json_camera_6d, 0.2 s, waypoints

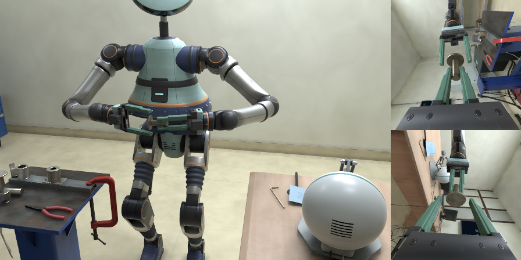R -157 -25 1207, 86 17 -48, -1 -93 -36, 68. L -114 -21 1195, -99 5 -13, 1 94 34, 19. Camera 1406, 0 -93 -36
{"right": {"position": [-0.157, -0.025, 1.207], "rotation": [0.512, -0.315, 0.799, -0.013, -0.933, -0.360], "gripper": 0.068}, "left": {"position": [-0.114, -0.021, 1.195], "rotation": [-0.141, -0.337, 0.931, 0.007, 0.940, 0.341], "gripper": 0.019}}

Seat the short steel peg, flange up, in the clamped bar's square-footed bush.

{"right": {"position": [-0.149, -0.024, 1.205], "rotation": [0.513, -0.314, 0.799, -0.012, -0.933, -0.360], "gripper": 0.068}, "left": {"position": [-0.114, -0.022, 1.195], "rotation": [-0.140, -0.337, 0.931, 0.005, 0.940, 0.341], "gripper": 0.000}}
